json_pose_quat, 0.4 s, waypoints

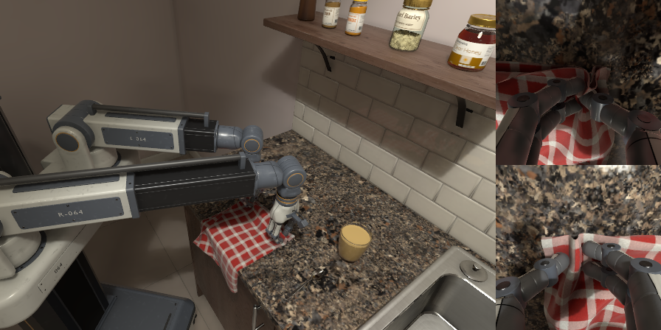R 650 121 17, 0 -1 -100, -66 -75 1, 13, tips 0 -18 145, 12 12 146, -12 12 146. L 530 234 25, -1 -2 -100, 74 67 -2, 0, tips 0 9 144, 12 -2 145, -12 -2 146. Camera 646 -485 744, -14 78 -61, 98 19 2
{"right": {"position": [0.650, 0.121, 0.017], "rotation": [0.004, 0.936, -0.353, 0.000], "gripper": 0.013, "thumb": [0.000, -0.018, 0.145], "index": [0.012, 0.012, 0.146], "middle": [-0.012, 0.012, 0.146]}, "left": {"position": [0.530, 0.234, 0.025], "rotation": [0.001, 0.407, 0.913, -0.010], "gripper": 0.000, "thumb": [0.000, 0.009, 0.144], "index": [0.012, -0.002, 0.145], "middle": [-0.012, -0.002, 0.146]}}

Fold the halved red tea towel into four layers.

{"right": {"position": [0.648, 0.118, 0.013], "rotation": [0.009, 0.936, -0.353, -0.003], "gripper": 0.001, "thumb": [0.000, -0.013, 0.145], "index": [0.012, 0.004, 0.147], "middle": [-0.012, 0.005, 0.147]}, "left": {"thumb": [0.000, -0.020, 0.125], "index": [0.012, 0.019, 0.133], "middle": [-0.012, 0.022, 0.131]}}
